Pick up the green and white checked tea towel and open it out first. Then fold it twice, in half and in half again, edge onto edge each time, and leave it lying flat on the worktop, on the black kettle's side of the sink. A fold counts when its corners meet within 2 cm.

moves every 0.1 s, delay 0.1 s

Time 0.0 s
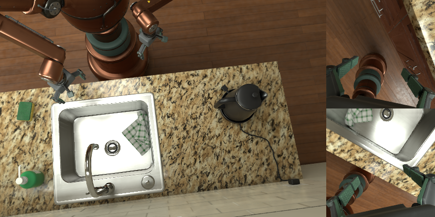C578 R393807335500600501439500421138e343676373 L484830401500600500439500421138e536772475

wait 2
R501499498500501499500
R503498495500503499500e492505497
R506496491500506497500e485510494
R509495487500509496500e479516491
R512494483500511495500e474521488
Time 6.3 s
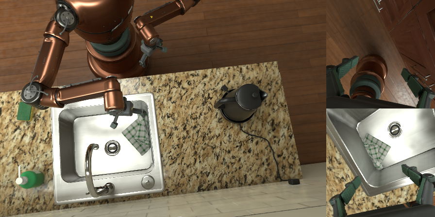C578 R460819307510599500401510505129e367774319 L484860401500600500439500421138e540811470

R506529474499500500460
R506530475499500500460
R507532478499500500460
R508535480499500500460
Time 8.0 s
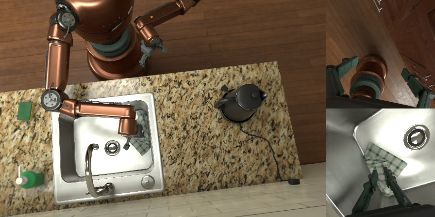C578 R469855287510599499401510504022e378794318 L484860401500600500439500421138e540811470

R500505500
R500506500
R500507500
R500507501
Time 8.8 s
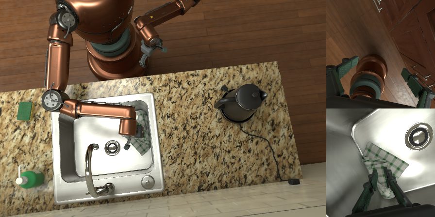C578 R469859287510599499401510504022e378795318 L484860401500600500439500421138e540811470

R500507500
R500507501
R500507501
R500506501
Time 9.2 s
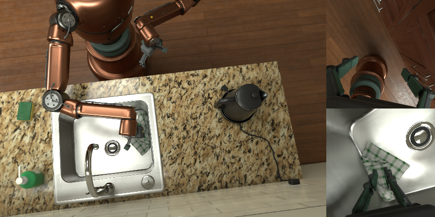C578 R469861287510599499401510504022e378796319 L484860401500600500439500421138e540811470

R500506500
R500506500
R500507500
R500507500
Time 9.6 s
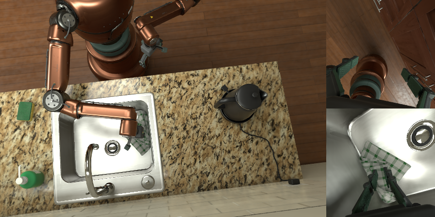C578 R469863287510599499401510504022e378798319 L484860401500600500439500421138e540811470

R500507500
R500507500
R499507501
R499507501
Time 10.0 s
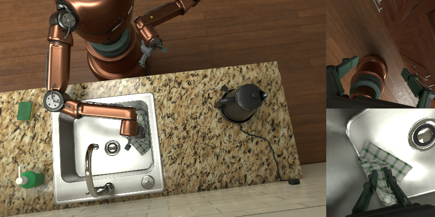C578 R469866287510599499401510504022e378799319 L484860401500600500439500421138e540811470

R499507501
R500507500
R500499500
hold
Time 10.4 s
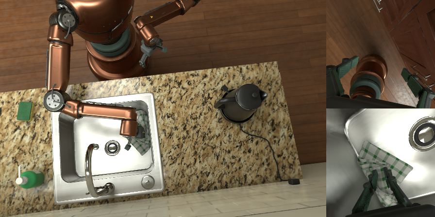C578 R469867287511599499401511504022e378799319 L484860401500600500439500421138e540811470

hold
hold
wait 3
R500500501500500500490
R500500501500500500490
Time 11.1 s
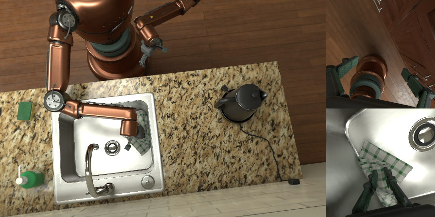C578 R469867287510599499401510504022e378799319 L484860401500600500439500421138e540811470

R500500500500500500490
R500500500500500500492
R500500500500500500494
hold
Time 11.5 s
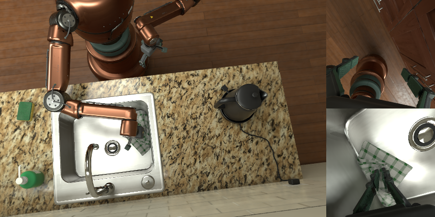C578 R469867287510599499401510504009e378799319 L484860401500600500439500421138e540811470

R500500501500500500495
hold
hold
R500500500
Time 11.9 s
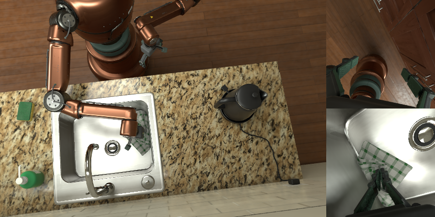C578 R469867287510599499401510504002e378799319 L484860401500600500439500421138e540811470

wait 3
R500501500
hold
hold
R500495501
R500486501
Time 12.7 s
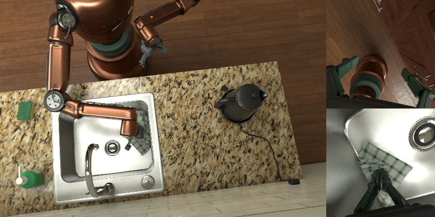C578 R469867287510599499401510504002e379799319 L484860401500600500439500421138e540811470

R500476500
R500470500
R500463501499500500500 L501492499498501499460e504489499
R501455503497498502500 L505478495495504497460e510467498
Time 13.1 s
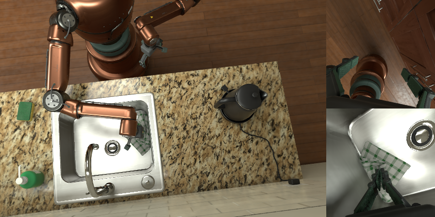C578 R469861287510599499401511504002e378797319 L484860401500600500439500420138e540811470

R501446505495496503500 L508463491492507496460e515445499
R501440506494494504500 L510454489490508495460e514441500
R501437506493494504500 L510451488490509495460e511450502
R501438506493494504500 L510451488490509494460
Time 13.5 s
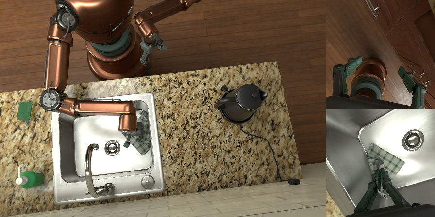C578 R470846288508600495400508501002e379790318 L486850399504600493435497424117e543797470

R501438506493494504500 L511451488490509494460
R501438507493494504500e510472499 L511450488489509494460
R501438507493494504500e509464500 L510450488489509494460
R501438507493495504500e509458501 L510450488489509494500
